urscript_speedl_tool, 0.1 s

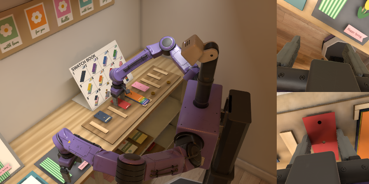R -127 1121 1235, 0 100 0, 58 0 81, 57. L -296 1026 676, 0 100 0, 28 0 96, 94. Camera 1150, 0 65 76, 100 0 0

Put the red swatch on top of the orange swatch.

speedl(in_tool([0.002, -0.002, -0.071, 0.00, 0.00, 0.00]), a=5) # right
rq_move(128) # right
speedl(in_tool([0.000, 0.000, 0.000, 0.00, 0.00, 0.00]), a=5) # left
rq_move(0) # left
